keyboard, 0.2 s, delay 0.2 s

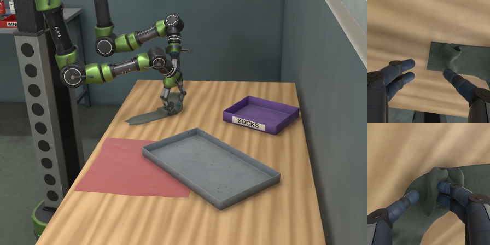R -69 842 1973, 0 100 0, -85 0 -52, 29, tips 0 -24 145, 12 22 147, -12 22 147. L -63 777 2183, 0 100 0, -3 0 -100, 45, tips 0 32 146, 12 -30 147, -12 -30 147. Base. Camera 877, -1 43 90, 100 3 0

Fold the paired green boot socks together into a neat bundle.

R> a24 r23 s14 z11
